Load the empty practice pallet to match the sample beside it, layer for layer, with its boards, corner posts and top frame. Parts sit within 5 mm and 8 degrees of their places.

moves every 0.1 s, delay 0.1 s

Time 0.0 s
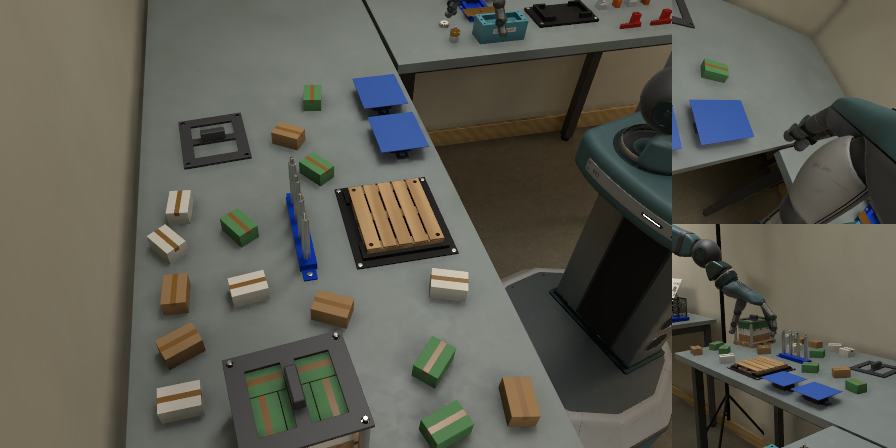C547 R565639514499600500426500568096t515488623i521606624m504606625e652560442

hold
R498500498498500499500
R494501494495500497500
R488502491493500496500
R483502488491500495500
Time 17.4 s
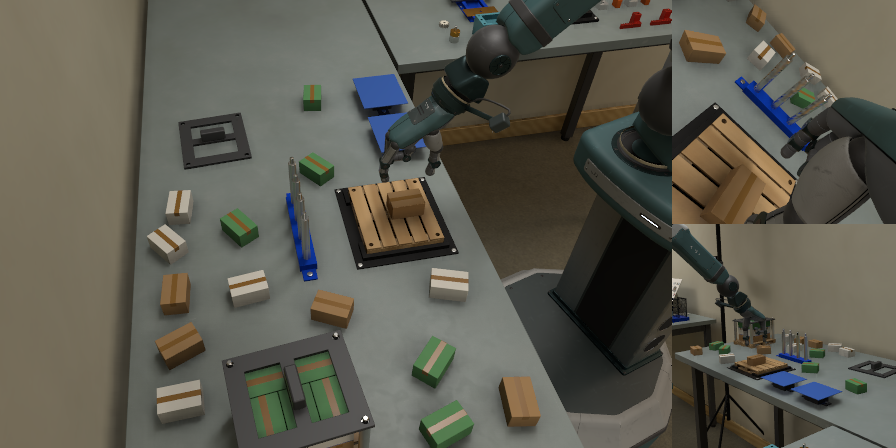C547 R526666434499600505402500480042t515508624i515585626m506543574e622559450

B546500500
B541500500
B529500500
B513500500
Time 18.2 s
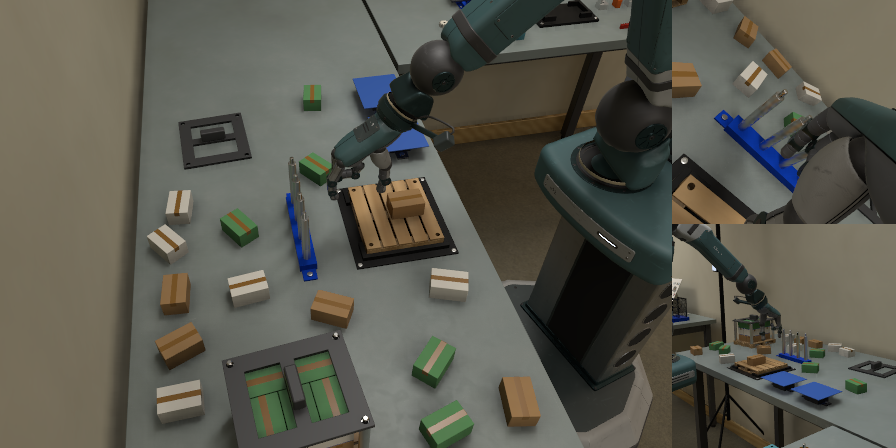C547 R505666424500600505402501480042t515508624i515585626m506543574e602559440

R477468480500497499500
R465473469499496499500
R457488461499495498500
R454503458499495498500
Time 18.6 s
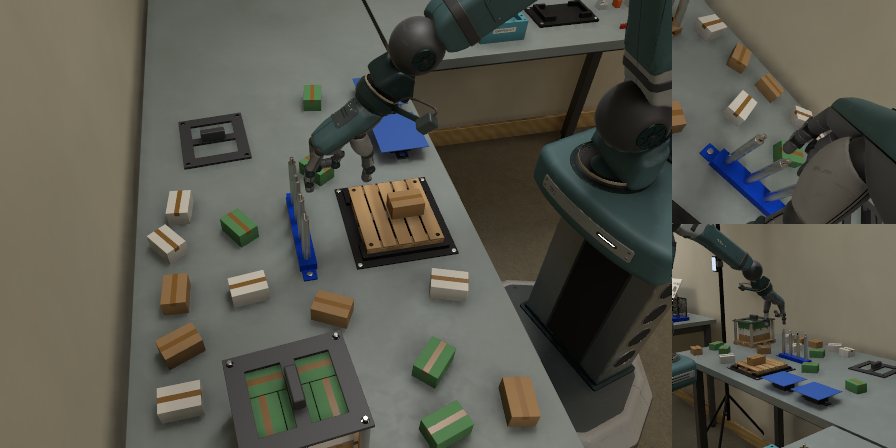C547 R495654416501600504403502476051t515502624i515592626m506543574e599560439

R452513457499496499500
R452517457499497499500
R453521458499497499500
R454523459499497500500
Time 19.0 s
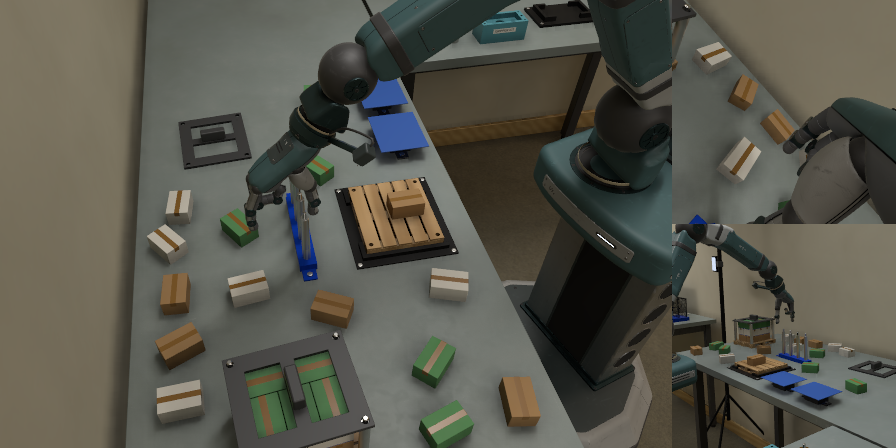C547 R474657398505600503405505470051t515502624i515592626m506543574e577569431

R455523459499498500500
R455523459499498499500
R454523459499499499500
R456523461498499500500
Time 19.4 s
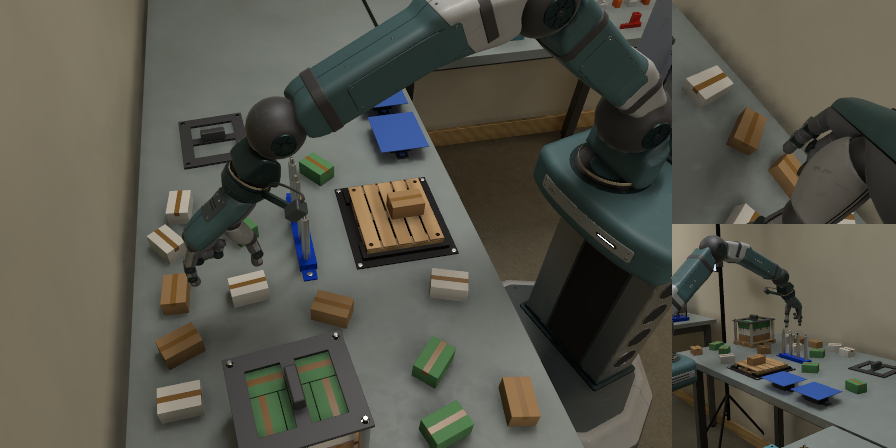C547 R454667380507600503406508466051t515502624i515592626m506543574e556587420

R467523469
R478521480499499501500
R488512490
R496505497
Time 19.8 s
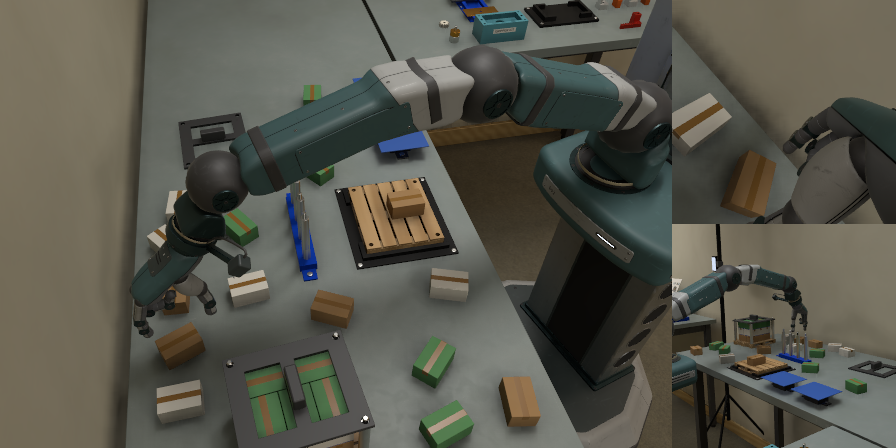C547 R440676367509600502407509465051t515502624i515592626m506543574e543612413

hold
R500500500
hold
R500501500
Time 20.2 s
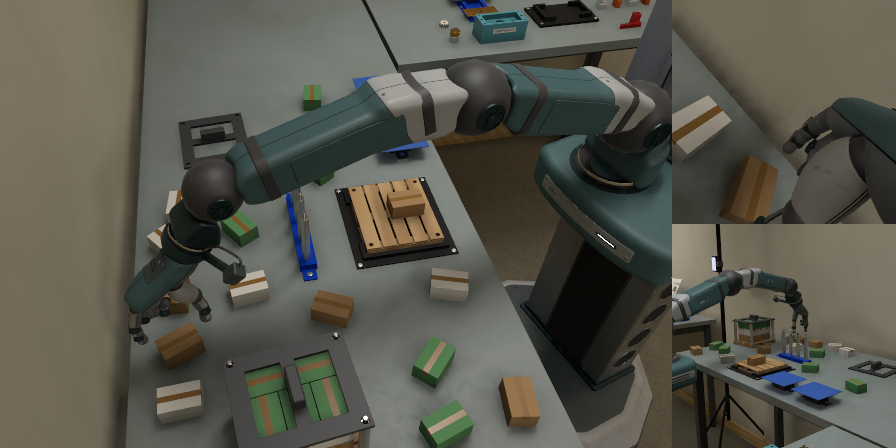C547 R438678366508600501407508465051t515502624i515592626m506543574e542614412

R500509501
R499518501
R499521500
R500518500t500504500i500497500
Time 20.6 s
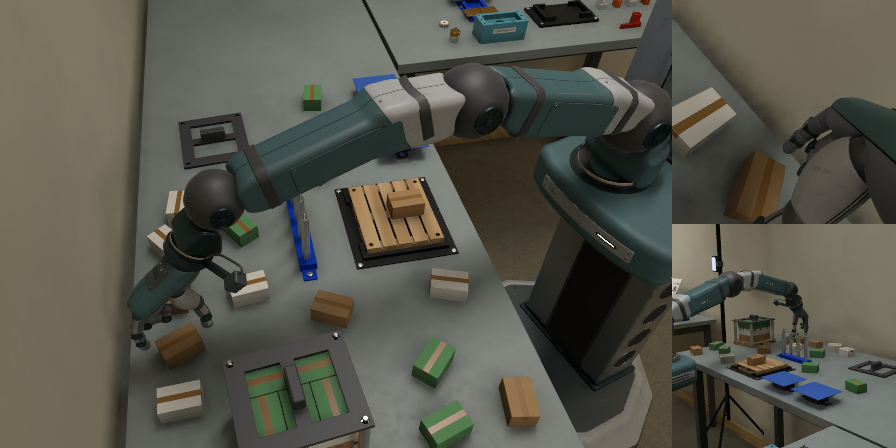C547 R438683367508600501407508465051t515502624i515592626m506543574e541615412

R501513500
R500509500t500504500i500497500
R500506500t500504500i500497500
Rt500504500i500497500
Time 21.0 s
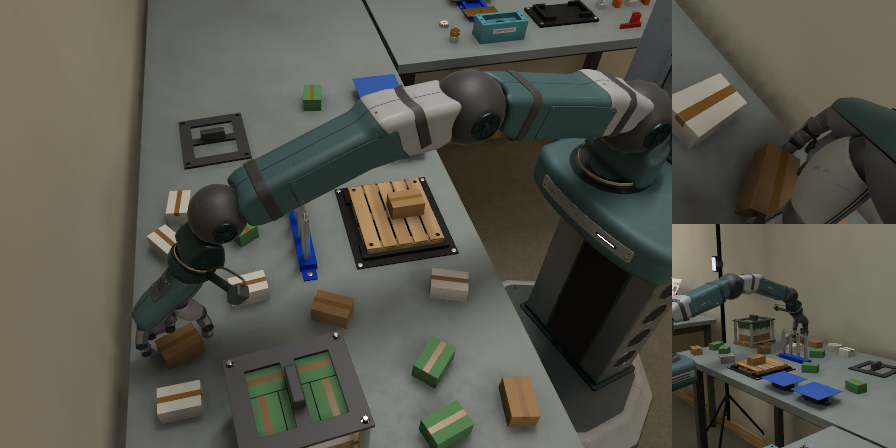C547 R438688367508600501407508465045t515506624i515589626m506543574e541617412

R500501500t500504500i500497500
Rt500504500i500497500
Rt500504500i500496500
hold
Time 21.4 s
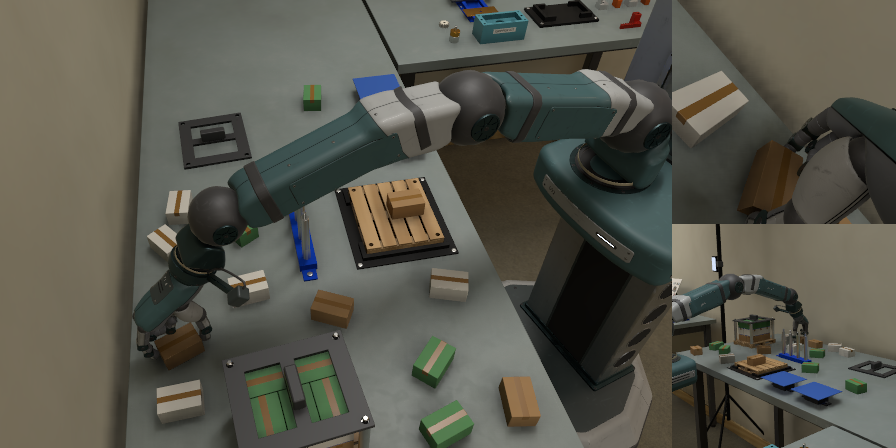C547 R438689367508600501407508465039t515510624i515585626m506543574e541617412

Rt501500500i500501500
Rt500504500i500496500m500500499
R500497500t501508500i501492500m500500497
R501486500500500499500t501510499i501489499
R503475501501499499500t500510499m500500497
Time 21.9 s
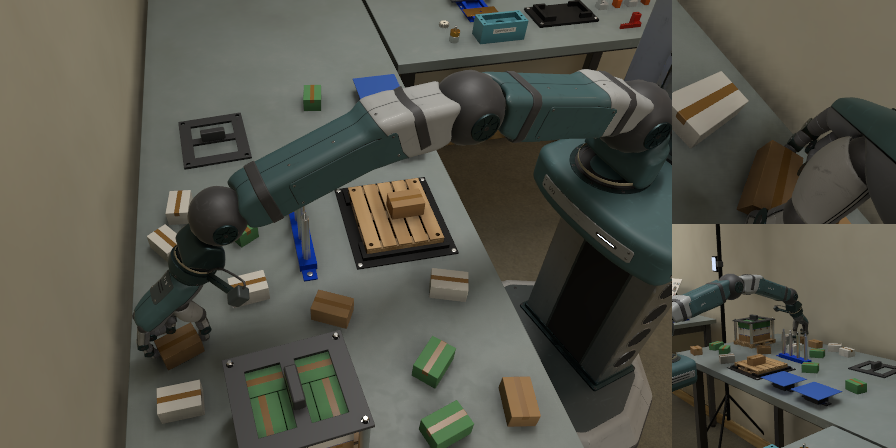C547 R438688366508600501407508465037t515512625i515584626m506543573e541617412

R509473504505493498500t500511499i500489499m500500497
R517476509509487497500t500512499m500500497
R525480513513481495500m500500497
R531483517516475494500m500500497
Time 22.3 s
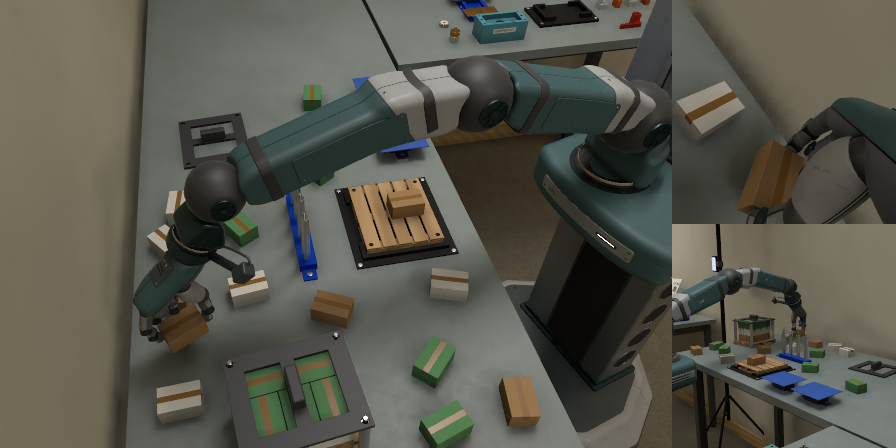C547 R442678369510599510411513456036t515512624i515583625m506543569e543611412

R533484518516473493500
R534484518515472492500m500500497
R534484518514472492500
R533485518513472491500
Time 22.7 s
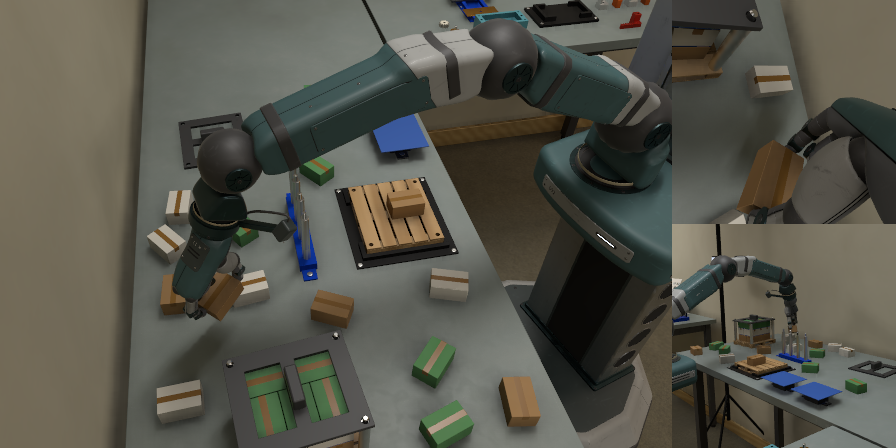C547 R456670377510593536436533431036t515512624i515583625m506543565e549599414

R534485519512471490500m500501499
R535485519510471490500
R535484520509471490500
R535483521508470489500
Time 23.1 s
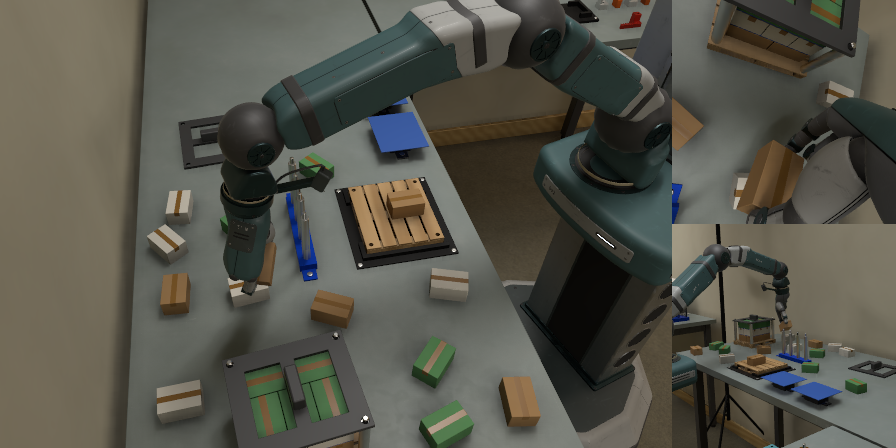C547 R471663386501585553475552418036t515512624i515583625m506544563e555589416

R535484522507470488500
R536486522506471487500
R536491522504471487500
R536496522503471486500
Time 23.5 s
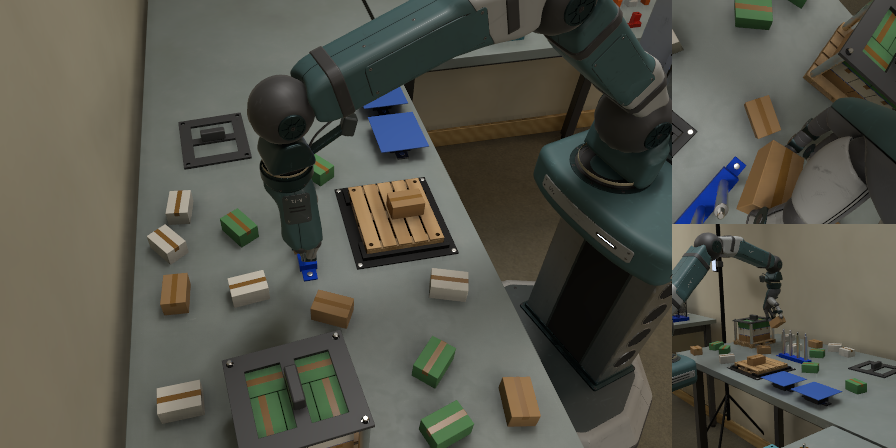C547 R486656395488580559521560423036t515512624i515583625m506544563e563580420

R536501523502471486500
R535506523500472485500
R535511524499472484500
R536515525497472484500
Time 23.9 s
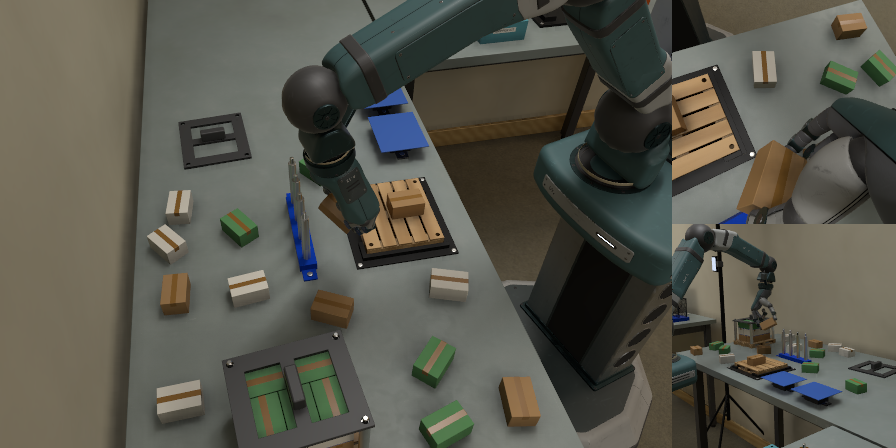C547 R502657405479582553563553443036t515512624i515583625m506544563e571574423

R536516525495473483500
R536516526494474482500
R535516526492475482500
R535516524491477483500t499511499m500501499
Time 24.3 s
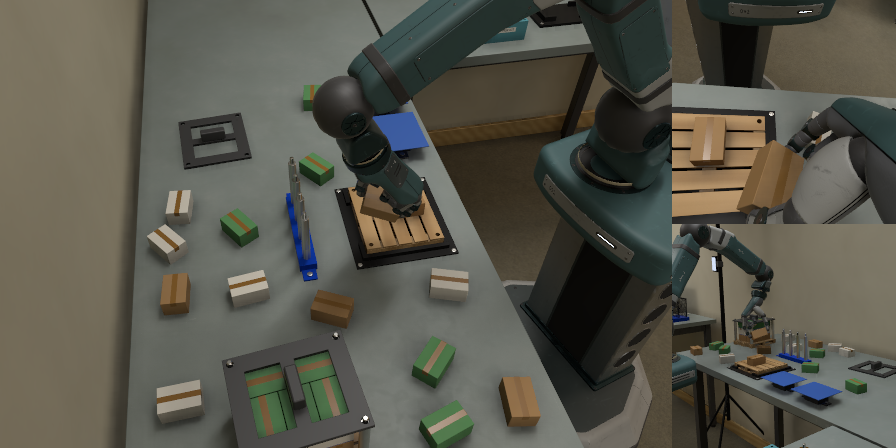C547 R517664415481590538591531473036t515512624i515583625m506544563e575570427

R528516519492483486500
R519516513494489490500
R509511506497495494500
R503504501
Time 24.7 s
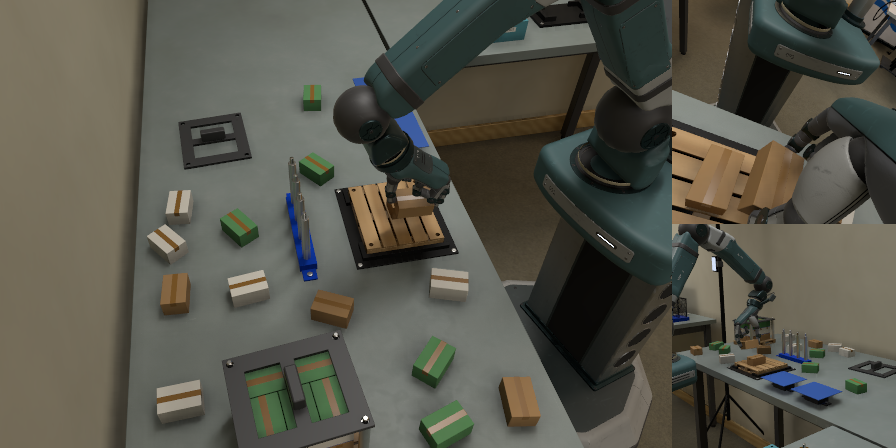C547 R530671423491597523599510496037t514512624i515583625m506545562e577569430

hold
R500500500500500500500
R500501500
R500510501499499499500
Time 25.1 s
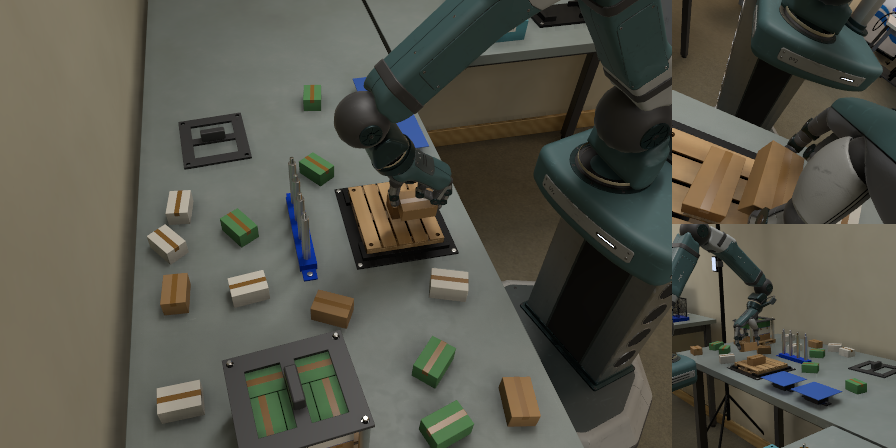C547 R531672424493597522600508497037t514512624i515583625m506545562e576569430

R500519501498498499500
R500521501499498499500
R500517501
R500512502500500500500
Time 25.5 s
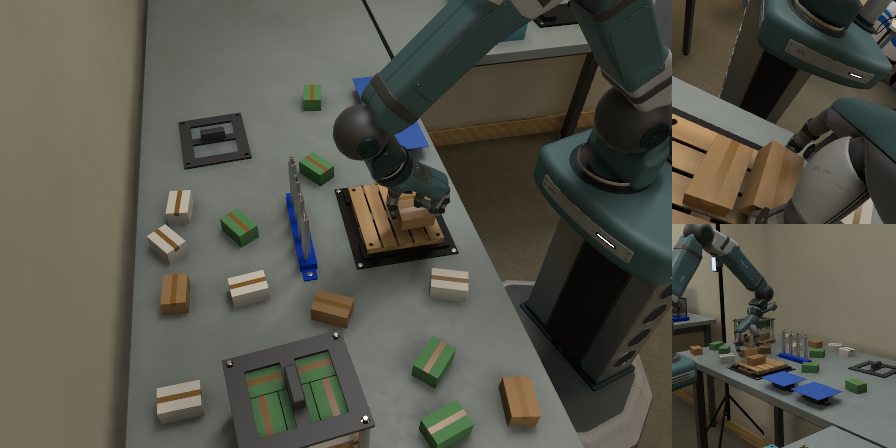C547 R531678424494598520600506500037t514512624i515583625m506545562e572571429

R499507502
R499504502
R499502502500501500500t501508500i501491500
R500501501t500503500i500497500
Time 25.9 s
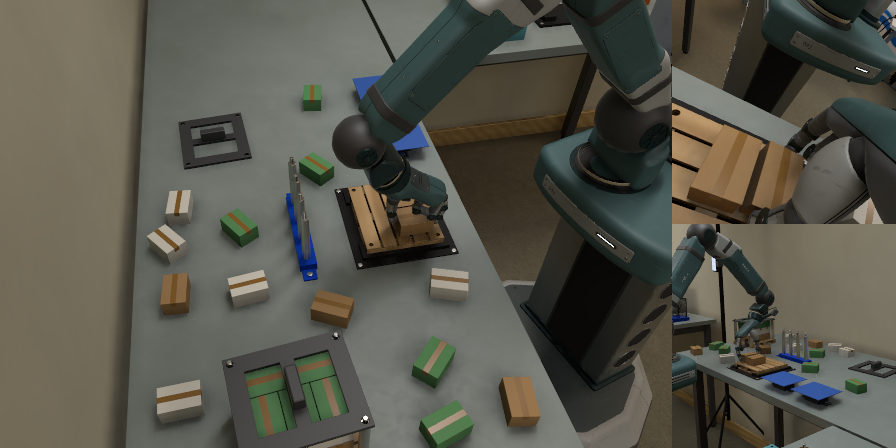C547 R530682424494598520600506499037t514513624i515583625m506545562e570573429

Rt500499500i500501500
Rt500497500i500503500
Rt500496500i500504500
hold
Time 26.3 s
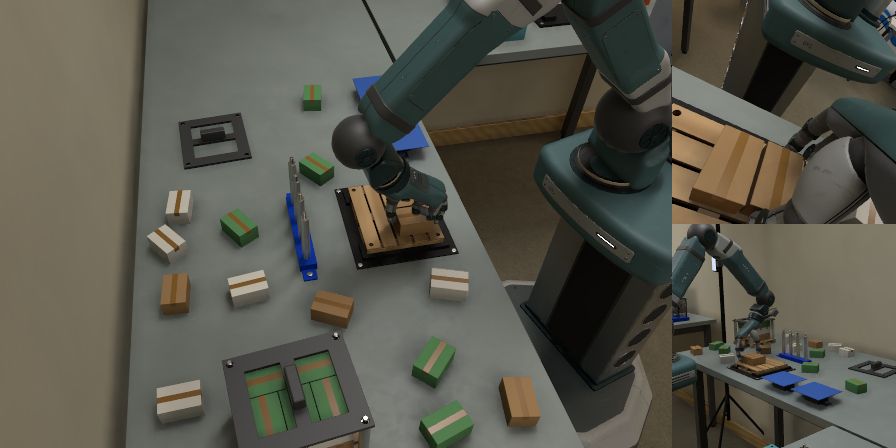C547 R530683425494598520600506499040t514511624i515585625m506545562e570573429

Rt501497500i500501500m500499504
Rm500499506
Rm500500506
Rm500500506
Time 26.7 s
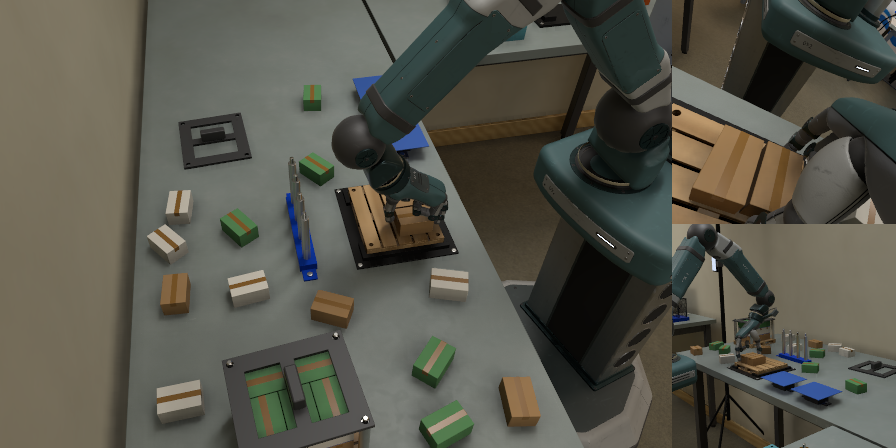C547 R530683425494598520600506499044t515507625i515588625m506544567e570573429

Rm500500505
R500498500m500499504
R500487500
R501476497501500502500t500496500i500504500
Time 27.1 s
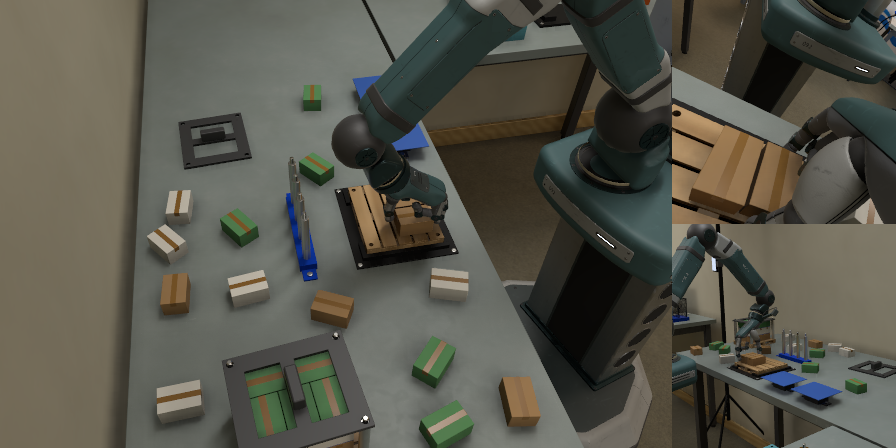C547 R530682425494598520600506499044t515507625i515588625m506544573e570573429

R506474488503502507500m500500501
R511479477506505512500
R515488464507509518500
R519497454506513523500
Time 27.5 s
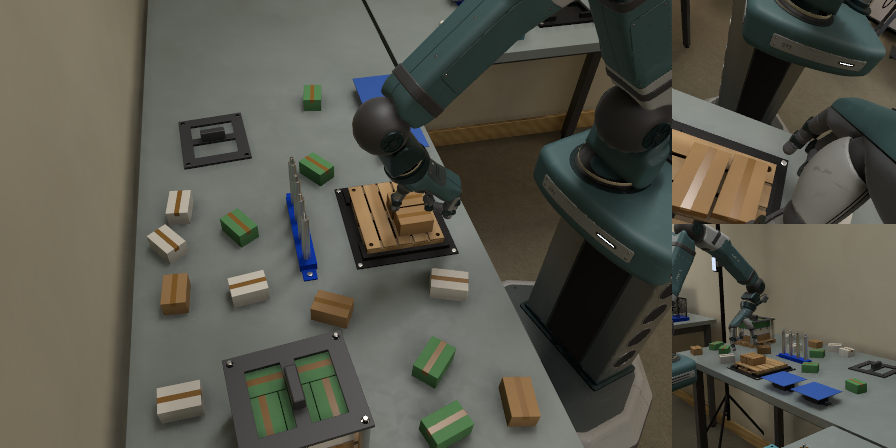C547 R533672417482595527598520494049t515503625i515591625m506543574e580567429

R521500450502516524500
R520501452498518523500
R518501454494520522500
R516501455490521519500
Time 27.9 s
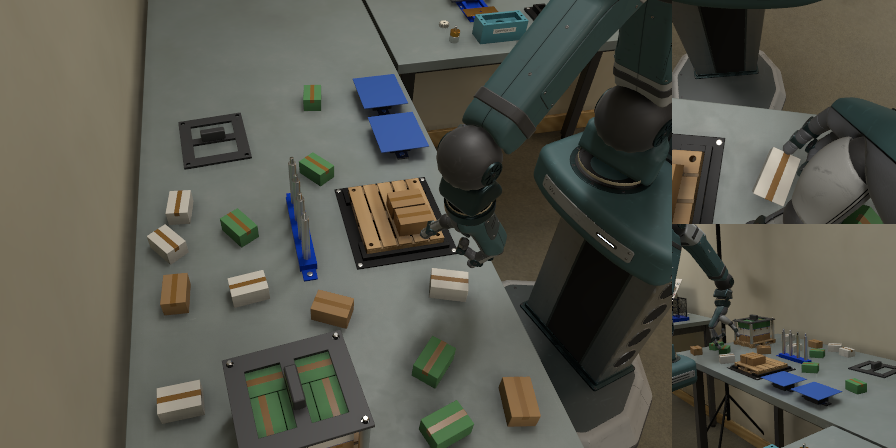C547 R542671394459583537580552471050t515503625i515591625m506544574e594562426

R515501455487522517500
R516501455484523514500
R517500454483524511500
R518499453481524508500
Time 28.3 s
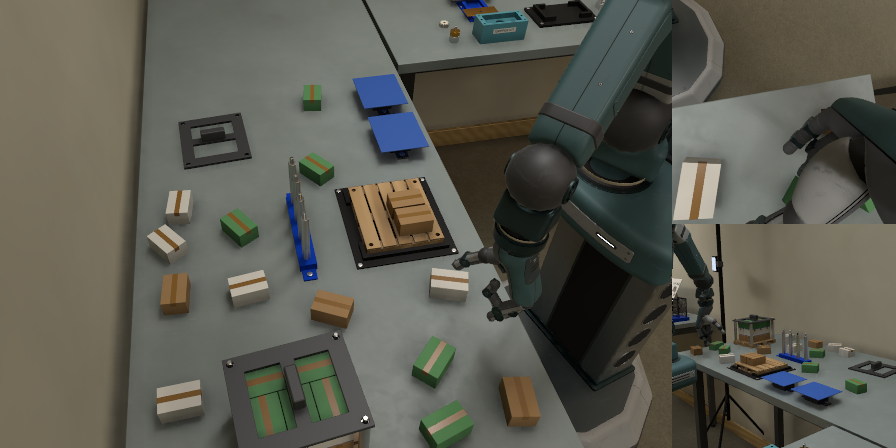C547 R549671375452580536551559437050t515503625i515591625m506544574e602561426

R518501453480523505500
R518502455479523502500
R517505457478522500500
R516508460478520498500
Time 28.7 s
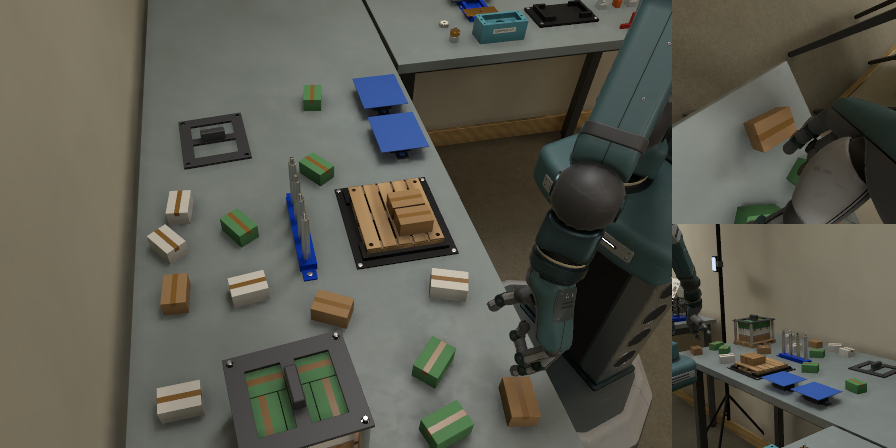C547 R555672355459587527520538410050t515503625i515591625m506544574e605560425

R513513470483515497500
R509515480488510498500
R505510489493505499500
hold
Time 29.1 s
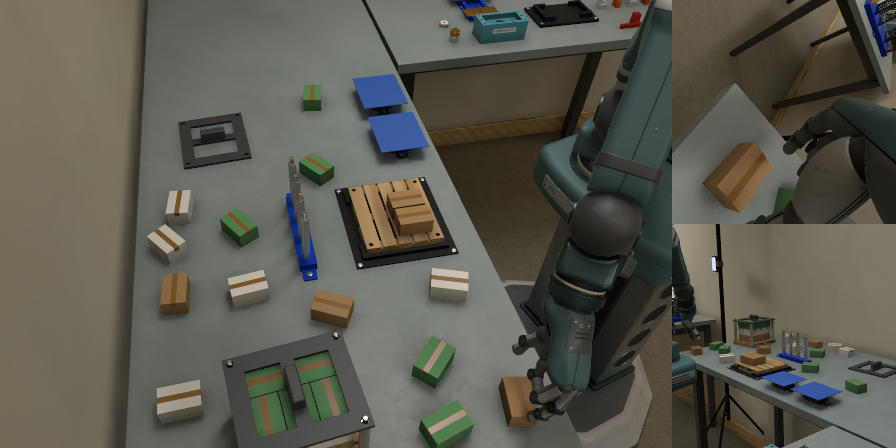C547 R560677343466593515502517401050t515503625i515591625m506544574e604562420

hold
R501500500500500500500
R500502500
R500510500
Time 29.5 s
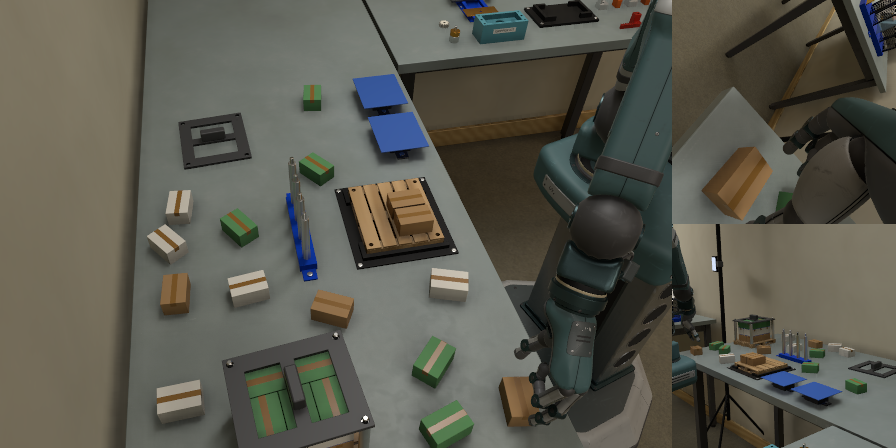C547 R560678343466593514501515401050t515503625i515591625m506544574e604562420

R500518500
R500520500
R500518501t500504500i500495500
R500513501
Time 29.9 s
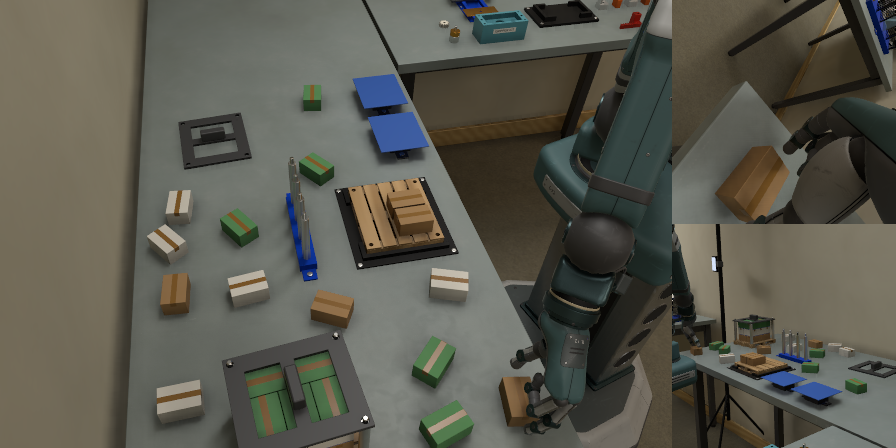C547 R560685343467593514501516401050t515503625i515591625m506544574e602564415

R501509501i500496500
R500505500t500504500i500495500
R500503500
Rt500504500i500495500
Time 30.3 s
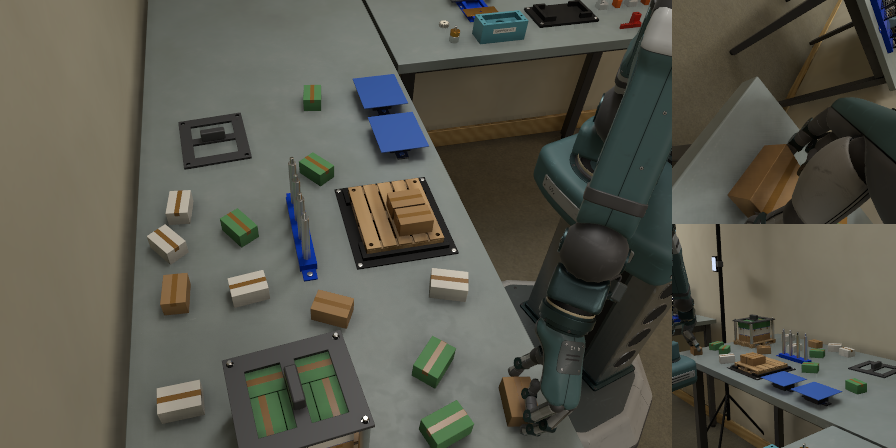C547 R560688343466593514501516401041t515508625i515584625m506544574e600565412

Ri500495500
Rt500498500i500495500
Rt501502500i501497500
Rt501508500i501494500m500500497
Rt501513499i501491499
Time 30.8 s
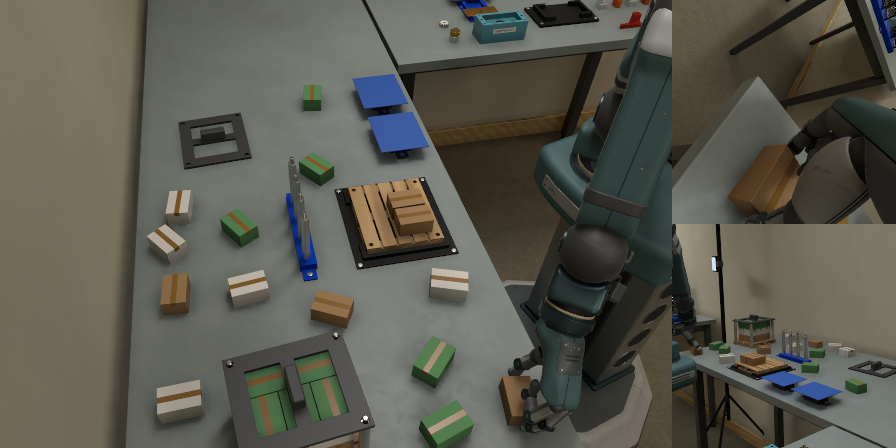C547 R560689343466593514501516401039t515508625i515580626m506544574e600565412

R500498500m500500497
R500487501t500512499i501488499m500500497
R499476504500501500500m500500497
R495475515500504499500m500500497
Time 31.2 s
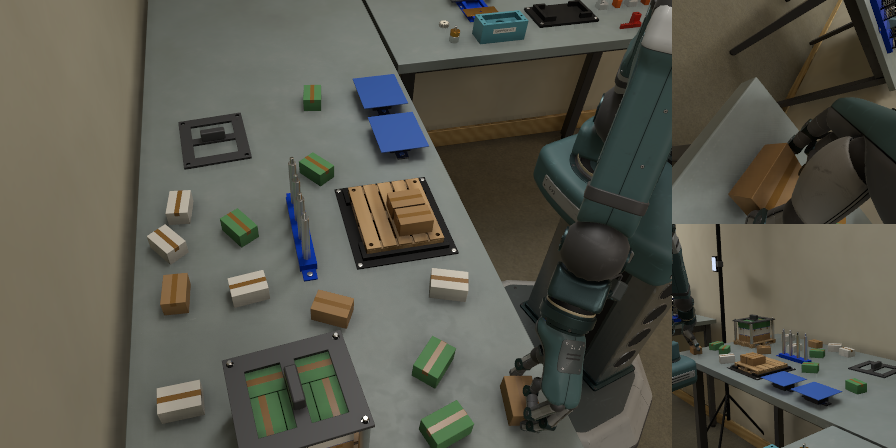C547 R560686343466593514501516401036t515511624i515581625m506544570e601564414

R489480528500509498500m500500497
R483484542499514497500
R480488553499517497500m500500497
R478490558500520497500
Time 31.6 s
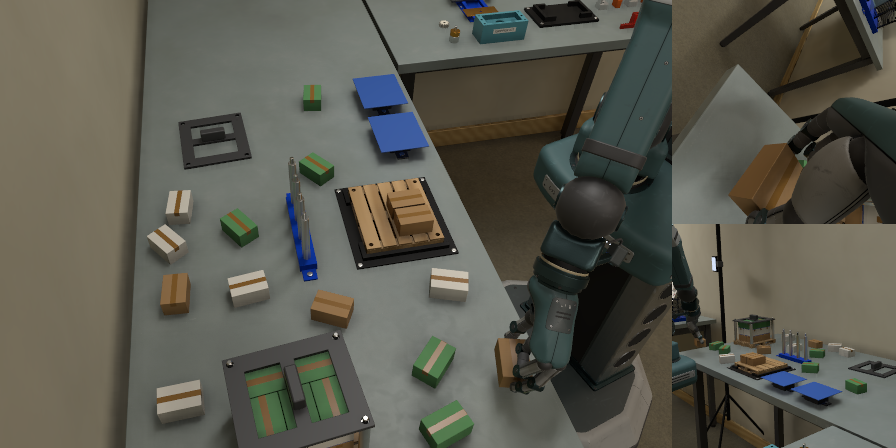C547 R556677355471594517489515402036t515511624i515581626m506544567e606560426

R476491560500521496500
R475491561500523497500m500501498
R475490563499524497500
R474490563499525497500
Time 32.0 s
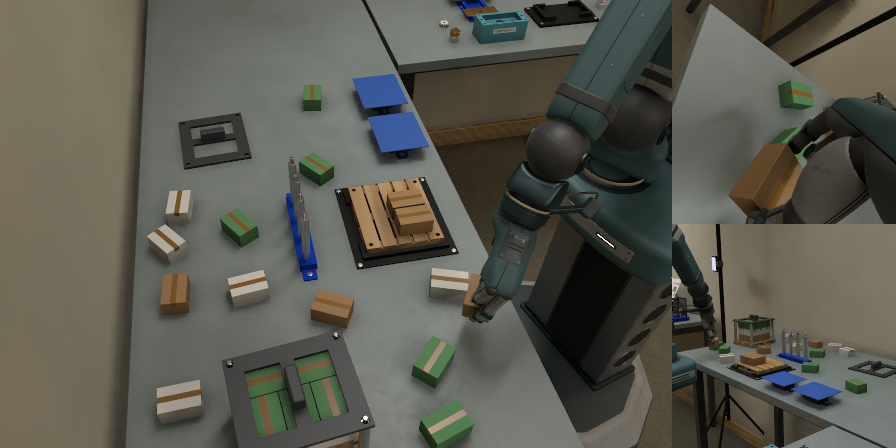C547 R548673379483596523460515410037t515511624i515580626m506544564e613558439

R474490563499526497500
R475491565499526497500
R476491567499527498500
R475494567499527498500
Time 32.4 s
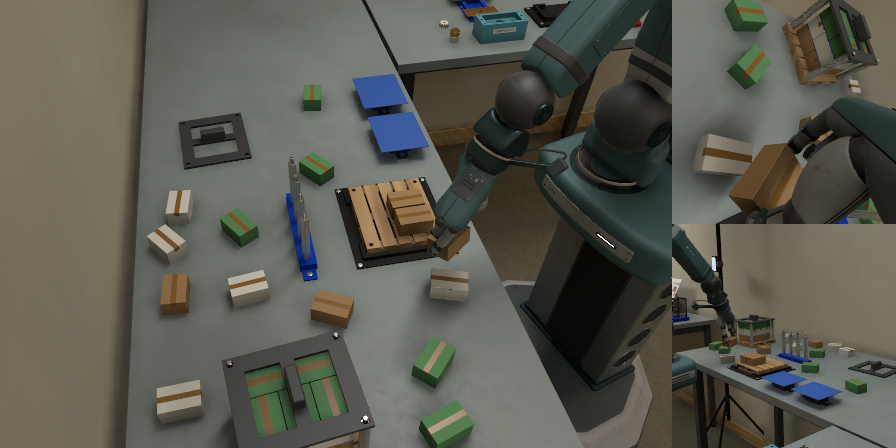C547 R539669405497597524429515431037t515511624i515580626m506545563e621558444

R475497567499527498500
R476501567499526498500
R478505564499524499500
R483510551499519500500
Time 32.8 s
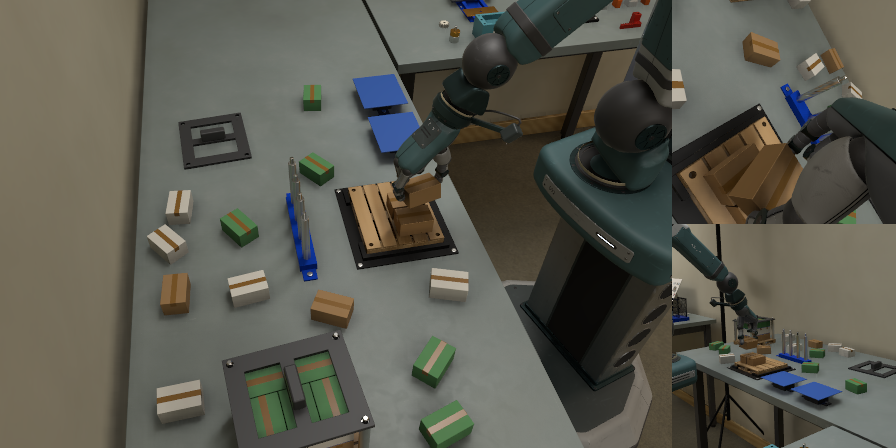C547 R530668431510598520408516464037t515511624i515580626m506545563e620558442

R489513536500512500500
R495509521500506500500
hold
hold
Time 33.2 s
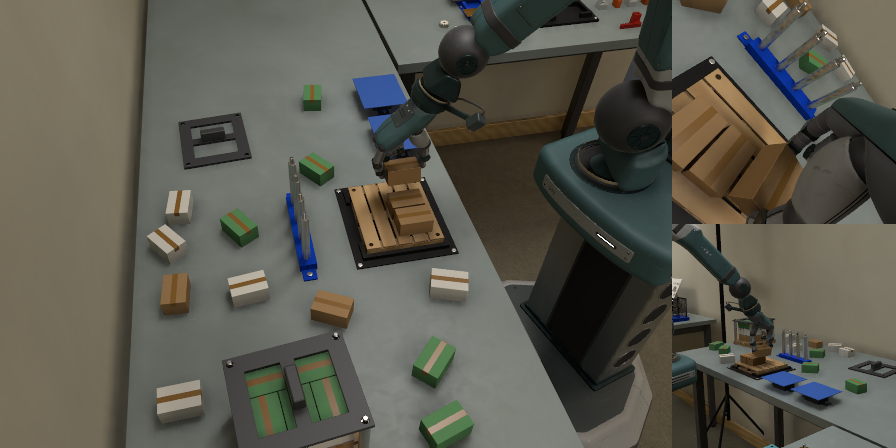C547 R525672445514598516403517483037t515511624i515580626m506545563e612558442

hold
hold
hold
R500501501
